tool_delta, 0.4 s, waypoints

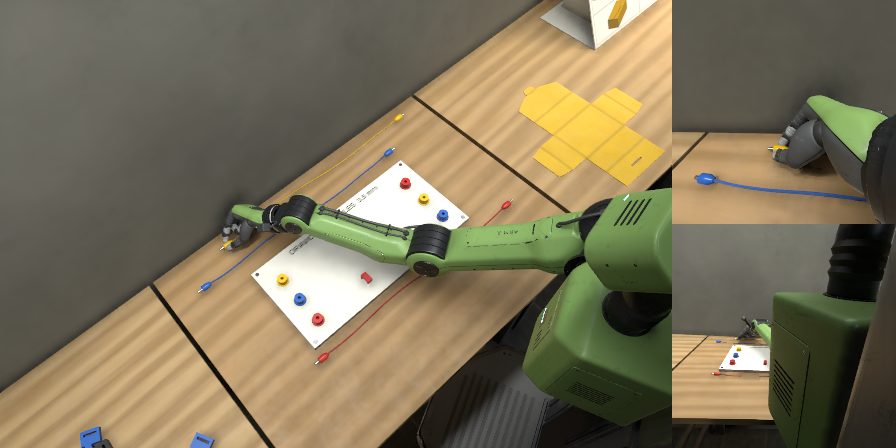R -324 1090 600, -60 72 -36, -57 -6 82, 1, tips 17 33 125, 16 55 125, 7 44 68, -10 40 61. Base. Camera 1104, -6 86 50, 100 6 0

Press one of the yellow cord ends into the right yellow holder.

R502498497501499499499t500522492i504480491m500500497r500501497 B500500500
